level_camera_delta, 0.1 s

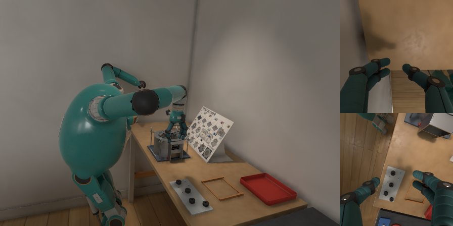R 59 389 988, 0 100 0, 73 0 69, 66, tips 0 -42 145, 12 41 146, -12 41 146. L -217 473 1765, 1 100 1, 31 1 -95, 24, tips 0 21 145, 12 -20 147, -12 -20 146. Base. Camera 615, 2 25 97, 100 -8 0

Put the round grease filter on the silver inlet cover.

R500500500500500500501t500500500i500500500m500500500 L500500500500500500501t500500500i500500499m500500500 B498530435
